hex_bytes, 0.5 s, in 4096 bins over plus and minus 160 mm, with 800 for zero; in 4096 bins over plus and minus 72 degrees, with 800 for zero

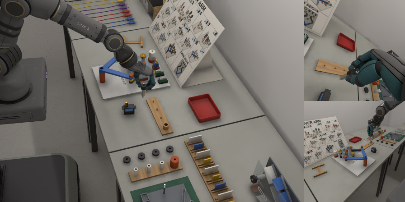R 8 995 1075, -1 100 0, 98 1 -18, 12, tips 12 27 104, 18 50 105, 3 53 105. Camera 1134, 3 71 71, 100 -4 0

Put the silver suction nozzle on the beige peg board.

66DAA18F2800800800FFF800800800800800800800800800
